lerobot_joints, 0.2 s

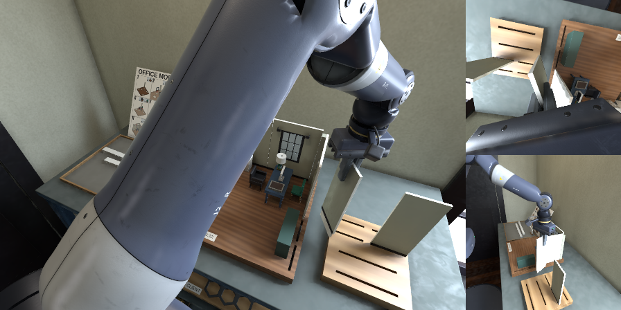R joints 28 50 66 0 64 128, 546 -253 250, 0 0 -100, -41 91 0, 5. Torso joints 595. Base. Camera 62 -156 660, 71 28 -65, 37 -93 1
{"j1.pos": 27.6, "j2.pos": 49.9, "j3.pos": 66.2, "j4.pos": 0.3, "j5.pos": 64.0, "j6.pos": 127.8, "grip.pos": 5, "t1.pos": 595.4, "forward.pos": 0.0, "left.pos": 0.0, "turn_left.pos": 0.0}

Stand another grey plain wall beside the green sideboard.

{"j1.pos": 26.8, "j2.pos": 47.9, "j3.pos": 69.9, "j4.pos": 0.3, "j5.pos": 62.3, "j6.pos": 136.6, "grip.pos": 0, "t1.pos": 595.4, "forward.pos": 0.0, "left.pos": 0.1, "turn_left.pos": 0.0}
